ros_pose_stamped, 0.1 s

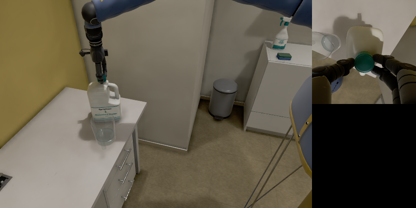R 1029 -270 275, 0 0 -100, 40 -92 0, 36, tips 0 -31 176, 15 29 177, -15 26 177. Camera 462 630 923, 22 -74 -63, -96 -29 0
pose: {position: {x: 1.0292, y: -0.2695, z: 0.2746}, orientation: {x: 0.979, y: 0.202, z: 0.001, w: 0.001}}
gripper: {position: 0.0359}
thumb: {thumb_x: 0.0000, thumb_y: -0.0309, thumb_z: 0.1761}
index: {index_x: 0.0152, index_y: 0.0285, index_z: 0.1775}
middle: {middle_x: -0.0152, middle_y: 0.0265, middle_z: 0.1772}

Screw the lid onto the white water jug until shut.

pose: {position: {x: 1.0290, y: -0.2711, z: 0.2737}, orientation: {x: 0.980, y: 0.201, z: 0.000, w: 0.000}}
gripper: {position: 0.0210}
thumb: {thumb_x: 0.0000, thumb_y: -0.0027, thumb_z: 0.1651}
index: {index_x: 0.0152, index_y: 0.0070, index_z: 0.1706}
middle: {middle_x: -0.0152, middle_y: 0.0077, middle_z: 0.1711}
